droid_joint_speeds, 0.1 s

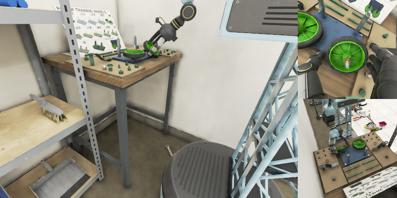R joints 23 43 -18 136 -52 -51 86, 573 -256 857, 68 7 -73, 32 -92 21, 136, tips 0 -80 176, 30 80 178, 0 79 178, -30 77 178. Torso joints 530. Base. Camera 146 586 1012, 40 -78 -49, -88 -48 3

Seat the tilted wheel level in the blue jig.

[0.00, 0.00, 0.00, 0.00, 0.00, 0.00, 0.00, 0.22, 0.000, 0.030, -0.002, 0.000, -0.032, -0.001, 0.000, -0.032, -0.001, 0.000, -0.042, -0.001, 0.000, 0.000, 0.000, 0.00]
